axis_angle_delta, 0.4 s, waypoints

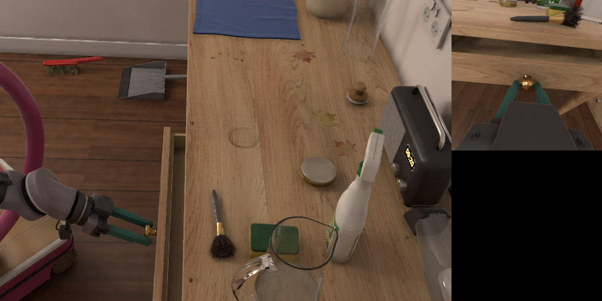R 325 -689 684, 61 -62 -50, -71 -71 0, 34. Camera -123 -1244 1652, 55 44 -70, 68 -73 7

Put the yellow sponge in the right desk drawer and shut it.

position: -4.1 4.2 0.0; rotation: 0.99 0.14 -0.06 0.5; gripper: 0.0
